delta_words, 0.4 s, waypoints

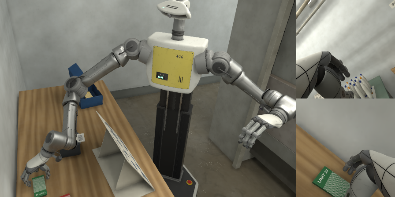R -485 964 829, -1 100 0, -89 -1 -45, 66, tips 12 10 134, 26 92 135, 7 92 135, -11 43 71. L 383 568 690, -52 77 -37, 62 64 45, 34, tips 15 -26 134, 25 -76 136, 6 -76 135, -11 -76 131. Base. Camera 1009, 2 50 87, 100 -5 0

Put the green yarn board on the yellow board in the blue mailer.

R right 1 down 31 near 3 open 1t500500500i500500500m500500500r500500499 L right 0 open 1t500499500i500500500 B500500500
